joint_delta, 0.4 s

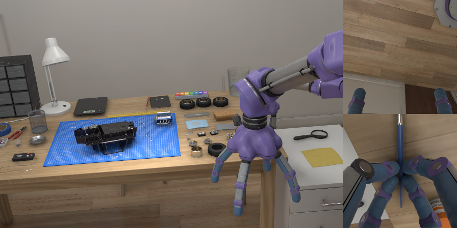R joints 45 16 41 45 -106 49, 699 -455 19, -1 0 -100, 89 -46 0, 13, tips 0 -15 179, 18 0 179, 0 18 179, -17 0 179. L joints -14 129 122 135 -68 138, 444 406 320, 0 0 -100, 0 -100 0, 195, tips 0 110 179, 110 0 179, 0 -110 179, -110 0 179. Camera 103 1383 1010, 46 -78 -42, -87 -48 -6

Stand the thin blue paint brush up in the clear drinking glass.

R499500500499502499487t500503499i497499500m500494499r510500499 L499501500501501499500
